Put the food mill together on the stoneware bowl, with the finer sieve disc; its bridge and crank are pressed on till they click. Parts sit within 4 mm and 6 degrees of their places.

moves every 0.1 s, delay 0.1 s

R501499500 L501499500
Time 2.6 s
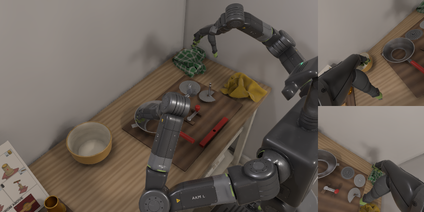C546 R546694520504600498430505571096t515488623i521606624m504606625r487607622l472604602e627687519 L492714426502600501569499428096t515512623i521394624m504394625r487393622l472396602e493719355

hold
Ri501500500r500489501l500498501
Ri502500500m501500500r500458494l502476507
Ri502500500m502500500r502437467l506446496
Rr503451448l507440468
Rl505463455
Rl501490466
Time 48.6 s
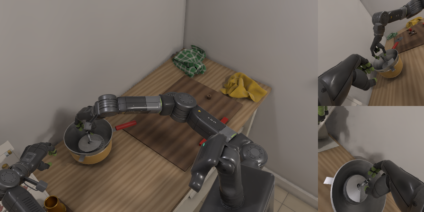C546 R420741448496600501412496547037t515521624i524573626m506573625r490540566l479540559e520717454 L396729401514589544477546415022t515472624i521435626m504435625r488434622l472432609e441719313

R543483508
R551495511499502499500
R554502512499503499500
R555504512
R555504512499502498500
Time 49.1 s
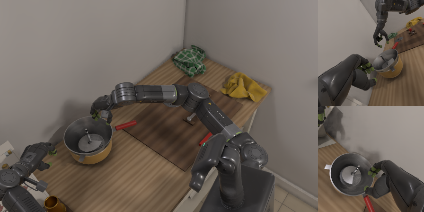C546 R440733452497600501414496550037t515521624i524573626m506573625r490540566l479539560e534714466 L396729401514589544477546415022t515472624i521435626m504435625r488434622l472432609e441720313

R555503512499502498500
R555503511499502498500
R556504511500502498500
R556505510500503498500
R556505510
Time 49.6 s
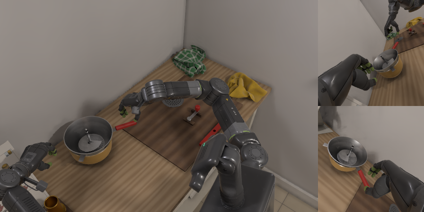C546 R468735458498600501416498553037t515521624i524573626m506573625r490540566l479539560e558718477 L396729401514589544477546414022t515472624i521435626m504435625r488434622l472432609e441719313

R556505511499502498500
R556505512499502498500
R557505511499502499500
R557504510499502499500
R556503509499503498500
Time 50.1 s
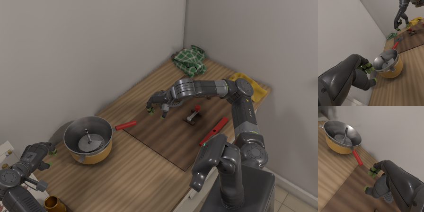C546 R497737464500600500418500557037t515521624i524573626m506573625r490540566l479539560e585722480 L396729401514589544477546414022t515472624i521435626m504435625r488434622l472432609e442719313

R555503509
R553503509500502499500
R552503510500502499500
R551503510499502498500
R551502510499502498500
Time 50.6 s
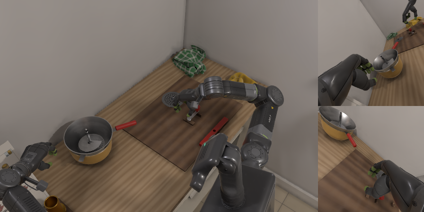C546 R527740470501600500420501561037t515521624i524573626m506573625r490540566l479539560e621726469 L397729401514589544477546414022t515472624i521435626m504435625r488434622l472432609e442719313

R553502510500503499500e549510464
R554502510500503499500
R554504509
R550509509500502499500
R542516507500502499500
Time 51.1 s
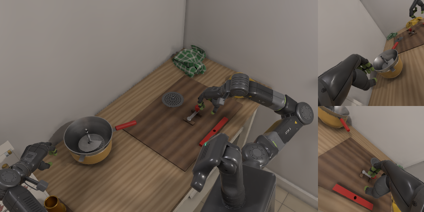C546 R555742476503600499423503564037t515521624i524573626m506573625r490540566l479539560e645732447 L397729401513589544477546414022t515472624i521435626m504435625r488434622l472432609e442719313

R527525505e520512467
R514532502e513511475
R505536501e510508480
R501535500e506504485
R501530499e506503487
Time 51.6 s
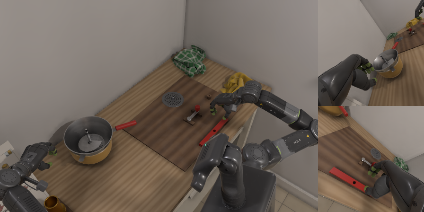C546 R565758478504600498424504565037t515521624i524573626m506573625r490540566l479539560e652737434 L397729401514589544477546414022t515472624i521435626m504435625r488434622l472432609e442719314

R501522498e503502491
R502516498e502502493
R501510498
R500504499
hold
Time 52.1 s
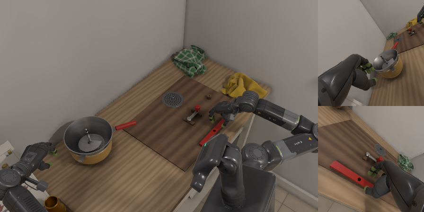C546 R565768478504600498424504565037t515521624i524573626m506573625r490540566l479539560e654738430 L397729401513589544477546414022t515472624i521435626m504435625r488434622l472432609e442719313

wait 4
R500499498
hold
hold
hold
R501510499
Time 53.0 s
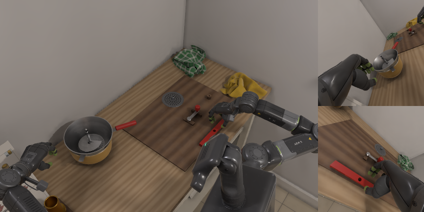C546 R565768478504600499424504565037t515521624i524573626m506573625r490540566l479539560e654738430 L397729401513589544477546414022t515472624i521435626m504435625r488434622l472432609e442719313

R501520499
R501521499
R501514499500500500500e499504498
R501507499e500502499
Re499502500
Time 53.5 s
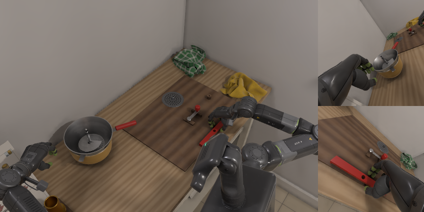C546 R565776478504600498424504565037t515521624i524573626m506573625r490540566l479539560e654738428 L397729401513589544477546414022t515472624i521435626m504435625r488434622l472432609e442719313

hold
hold
hold
Rt500504500i500494500m500495500
hold
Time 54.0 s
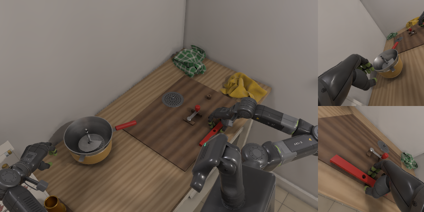C546 R565777478504600498424504565037t515521624i524573626m506573625r490540566l479539560e654739428 L397729401513589544477546414022t515472624i521435626m504435625r488434622l472432609e442720313

Rt500504500i500494500m500495500
Rt500504500i500494500m500495500
Ri500494500m500495500
Rt500503500i500494500m500495500
Rt500499500i500499500m500495500
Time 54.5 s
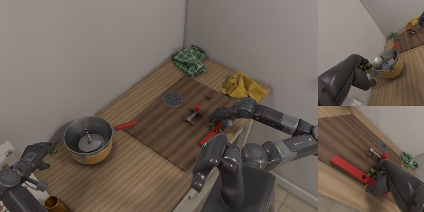C546 R565777478504600498424504565023t515527624i524564626m506564626r490540566l479539560e654739428 L397729401513589544477546414022t515472624i521435626m504435625r488434622l472432609e442720313

Rm500497500
Rt501509498i499494498m500497498r500500499l500500499
Rt501519495i498489497m500494496r500500497l501500497
Rt502525492i498487496m499491495
Rr500500497l501501497
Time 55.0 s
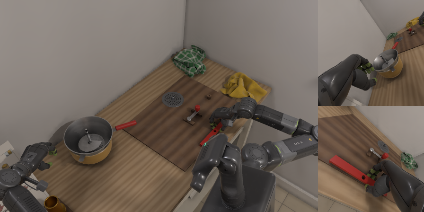C546 R565777478504600498424504565019t515527624i524561626m506561625r490540564l479539557e654739428 L397729401513589544477546414022t515472624i521435626m504435625r488434622l472432609e442720313

Rm499490496r500500497l501501497
R500496499r500500497
R500484499500501500500r500500497l500500498
R500469499
R500455497i498487495r500501497l500500498e494496513
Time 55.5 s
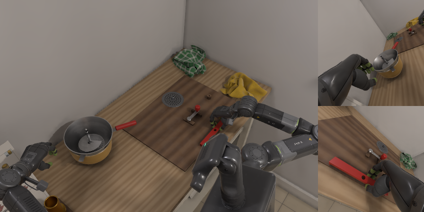C546 R565771478504600498425504566019t515528624i524561626m506562625r490540559l479540554e654737429 L397729401513589544477546414022t515472624i521435626m504435625r488434622l472432609e442720313

R500447496500501500500e493495517
R500443498e490494523
R497444499500502500500r499501498l500501499e486489529
R486449496500502500500e478487539
R473455493500503500500
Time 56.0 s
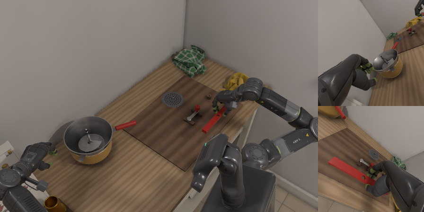C546 R564746477504600499426504567018t514528624i525561626m506562625r490541557l479540552e650735438 L397729401513589544477546414022t515472624i521435626m504435625r488434622l472432609e442719313

R459469491499504500500m500490496r500502499l500501499
R450484490499505500500
R447492490500505500500
R447494489501505500500
R448494490500505501500
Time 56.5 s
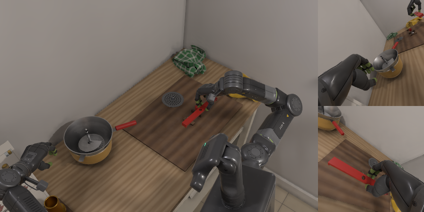C546 R539735472504600498432504573018t514528624i525561626m506562625r490543556l478542550e623726467 L396729401513589544477546414022t515472624i521435626m504435625r488434622l472432609e442719313

R447495490500505501500
R446495489500505501500e431494526
R445495488501504500500
R445495489501504500500t504523493e435490512
R445497489500505501500e443484505
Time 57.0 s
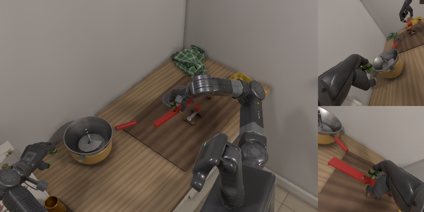C546 R513733468503600497438504578018t514528624i525561626m506562625r490543556l478542550e594723479 L396729401513589544477546414022t515472624i521435626m504435625r488434622l472432609e442719313

R445497489500505501500e449475499
R446496488501505501500e451474495
R447497488501505501500e452475491
R447496488500505501500e452479488
R448497488500505501500e452486486
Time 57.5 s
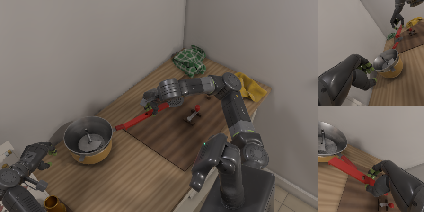C546 R485732462503600497445504584018t515528624i525561626m506561625r490543556l478542550e567712478 L396729401513589544477546414022t515472624i521435626m504435625r488434622l472432609e442719313

R448496488500504501500
R447496490500504501500
R447497491500505502500
R447497490501505502500
R448497489501505501500
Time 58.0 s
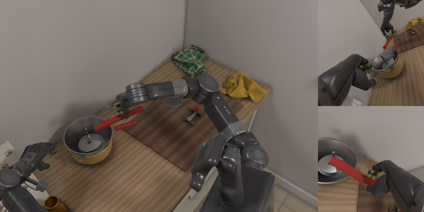C546 R457731457502600497453504588018t515528624i525561626m506561625r490543556l478542550e541706468 L396729401513589544477546414022t515472624i521435626m504435625r488434622l472432609e441719313

R448495488500505501500
R448495489500505501500
R450495489500504501500
R455498491500504502500
R471506495
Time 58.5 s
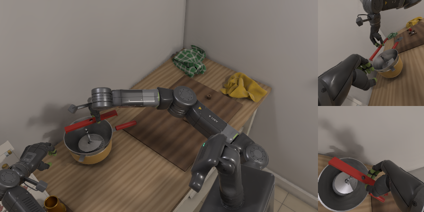C546 R430730451501600496460504592018t515527624i525561626m506561625r490543556l478542550e518703447 L396729400514589544477546414022t515472624i521435626m504435625r488434622l472432609e441719313

R488515499
R499517502
R502513502
R502506501
hold
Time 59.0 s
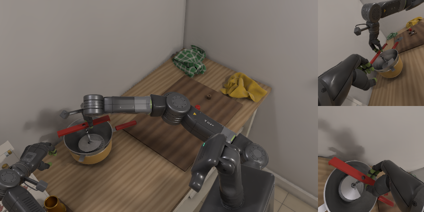C546 R424736450500600497462503592018t515527624i525561625m506561625r490543556l478542550e512706440 L396729401514589544477546414022t515472624i521435626m504435625r488434622l472432609e441719313

R501499500500500500500
hold
hold
R503500500
R504502499501501500500
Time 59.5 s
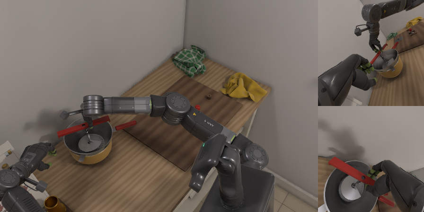C546 R424737450500600497462503592018t515527624i525561625m506561625r490543556l478542550e512706440 L396729400514589544477546415022t515472624i521435626m504435625r488434622l472432609e441719313

R505504499502502500500
R504504499502501500500
R504504499502501500500
R503504499
R503504500
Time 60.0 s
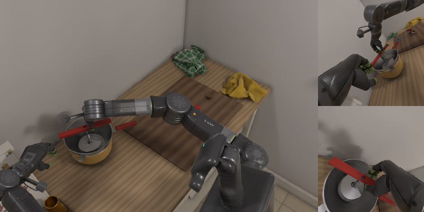C546 R425739450500600500464500593018t515527624i525561625m506561625r490543556l478542550e512707441 L396729400514589544477546415022t515472624i521435626m504435625r488434622l472432609e441719313

R502504500
R502504501
R502505501
R502505501
R502505501
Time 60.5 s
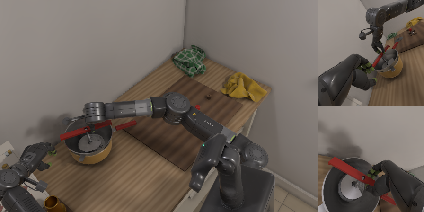C546 R425742450500600500464500593018t515527624i525561625m506561625r490543556l478542550e512708442 L396729400514589544477546415022t515472624i521435626m504435625r488434622l472432609e441719313

R503505501
R503505501t504524492i497487495m500491496
R502504500
R502504500
R502505500
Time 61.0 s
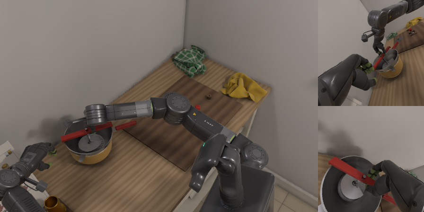C546 R426745450500600500464500593019t516527624i524561625m507561625r490543556l478542550e513710444 L396729400514589544477546415022t515472624i521435626m504435625r488434622l472432609e441719313

R503505501
R504504501
R503503501
R503504501
R502505500
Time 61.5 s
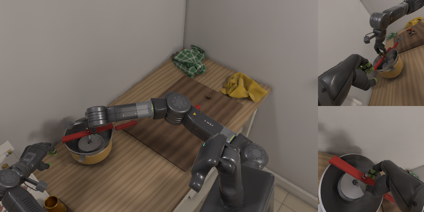C546 R426748451500600500464500593018t516528624i524561626m507561625r490543556l478542550e514711445 L396729400514589544477546415022t515472624i521435626m504435625r488434622l472432609e441719313

R502505501
R502504501500500499500
R501499500500500500500
R501499500
R501500500500500500500
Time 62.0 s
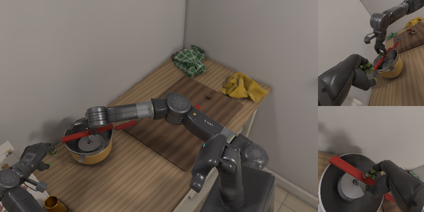C546 R426748451500600500464500593018t516528624i524561625m507561625r490543556l478542550e514712445 L396729400514589544477546415022t515472624i521435626m504435625r488434622l472432609e442719313

hold
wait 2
R502500500
R503500500
R504500499
R504502499
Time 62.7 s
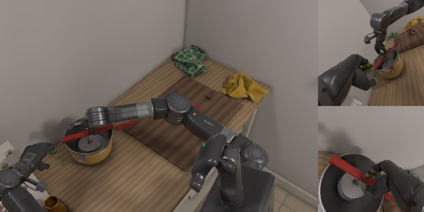C546 R426748451500600500464500593018t516528624i524561625m507561625r490543556l478542550e514712445 L396729400514589544477546415022t515472624i521435626m504435625r488434622l472432609e441719313

R504503500
R503505501
R503507501
hold
R501499501500500500500t501523493i497486495m499491497
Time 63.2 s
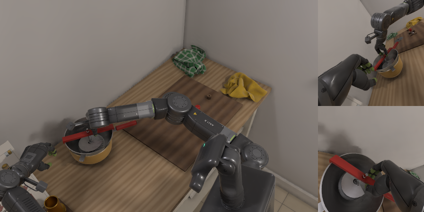C546 R427749450499600500464500593018t517528624i524561626m507561625r490543556l478542550e514712446 L396729400513589544477546415022t515472624i521435626m504435625r488434622l472432609e442719313

R502499502500500499500
hold
hold
hold
hold
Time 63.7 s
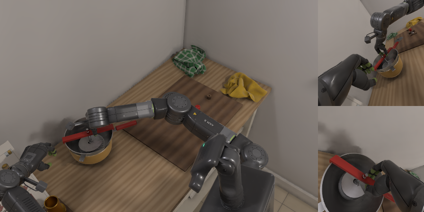C546 R427748450500600500463500593018t516528624i524561625m507561625r490543556l478542550e514712446 L396729400514589544477546415022t515472624i521435626m504435625r488434622l472432609e441719313

R502499500500500500500
hold
hold
R502499501
R502499500
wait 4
Rt500513497i499492498m499495498
Rt500501500i500499500m500499500
Rt500499500i500501500m500501500
Rt500499500i500501500m500501500
Rt500498500i500502500m500502500
Rt500498500i500502500m500502500
Rt500493499i499509499m500509499r500499502l500499501
Rt499495499i500507499m500508499r500498506l501498505
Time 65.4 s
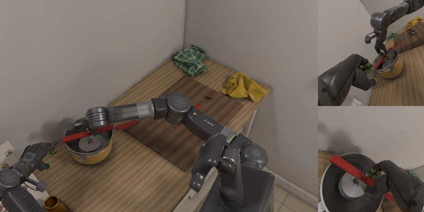C546 R427748450500600500463500593026t516524625i524565626m507565626r490543556l478542550e514711446 L396729400514589544477546415022t515472624i521435626m504435625r488434622l472432609e441719313

Rt499498500r500499504l500499504
Rr500497504l501499506
Rr500498504
Rt500501500l501499504
R501492501r500500502l500500502
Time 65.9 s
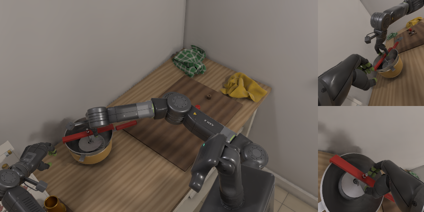C546 R427748450500600500463500593036t515521624i524572625m507572625r490540563l479539558e514711446 L396729400514589544477546415022t515472624i521435626m504435625r488434622l472432609e441719313

R502480502r500500502
R507468504500498500500
R516461507500496499500r500501501
R528467512500495499500r500501501
R541483516500494500500
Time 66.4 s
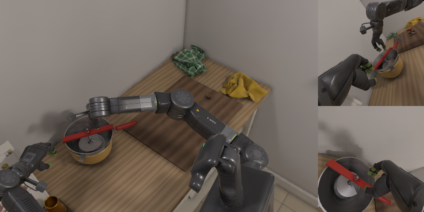C546 R432734453501600500459500591036t515521624i524572625m507572625r490540566l479539559e519704449 L396729400514589544477546415022t515472624i521435626m504435625r488434622l472432609e441719313

R550499519499494500500
R553506521499494499500
R553506521499494499500
R552504520499493499500
R553503519499493499500
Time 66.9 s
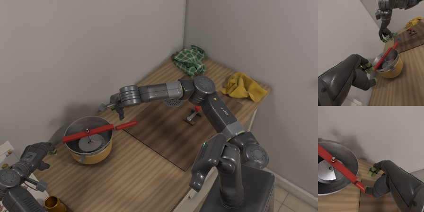C546 R455735462501600500450501587036t515521624i524572625m507572625r490540566l479539559e538706466 L396729401514589544477546414022t515472624i521435626m504435625r488434622l472432609e441719313

R553503519499494499500
R553504519500494499500
R553505519499493499500
R551505519499493499500
R551505519499494499500
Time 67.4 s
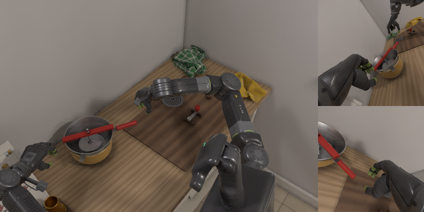C546 R482738472502600499440502580036t515521624i524572625m507572625r490540566l479539559e566712478 L396729401514589544477546414022t515472624i521435626m504435625r488434622l472432609e442719313

R551504518500494499500
R552503519500494499500
R552502520499493499500
R551501520499493499500
R550502520500494499500
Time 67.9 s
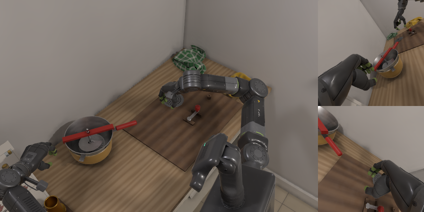C546 R511740484503600498430503572036t515521624i524572625m507572625r490540566l479539559e602722477 L396729401514589544477546414022t515472624i521435626m504435625r488434622l472432609e442719313

R549502519500494500500
R546507517499494500500
R541515514500495499500
R532524510500496499500
R518532505
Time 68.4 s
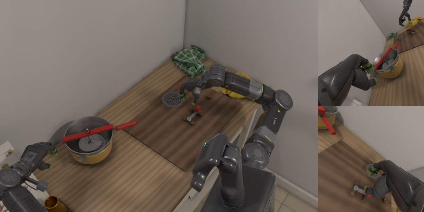C546 R532745492504600499424504565036t515521624i524572625m507572625r490540566l479539559e621727468 L397729401513589544477546414022t515472624i521435626m504435625r488434622l472432609e442719313

R507534501e515506490
R502530499e508505494
R500522499
R500516499
R501510498
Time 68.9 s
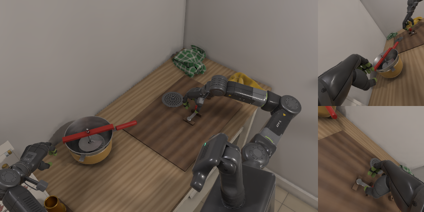C546 R535761493504600498424504564036t515521624i524572625m507572625r490540566l479539559e629730463 L396729401513589544477546414022t515472624i521435626m504435625r488434622l472432609e442719313

R501504498
R500500499
hold
hold
R499509498
R498519498
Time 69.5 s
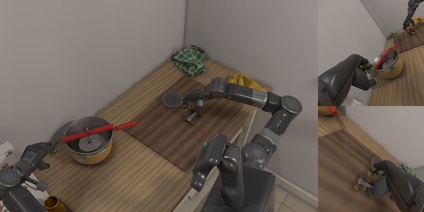C546 R535763493504600498424504564036t515521624i524572625m507572625r490540566l479539559e630730462 L396729401513589544477546414022t515472624i521435626m504435625r488434622l472432609e442719313

R498522498
R498519498
R499515498
R500511499
R501505499
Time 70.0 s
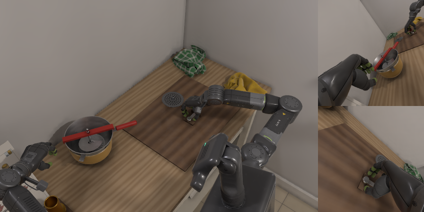C546 R534773493504600498424504564036t515521624i524572625m507572625r490540566l479539559e631730462 L396729401513589544477546414022t515472624i521435626m504435625r488434622l472432609e442719313

hold
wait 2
Rt500505500i500496500m500495500
hold
R500499499i500496500m500495500
Rt500504500i500496500m500495500
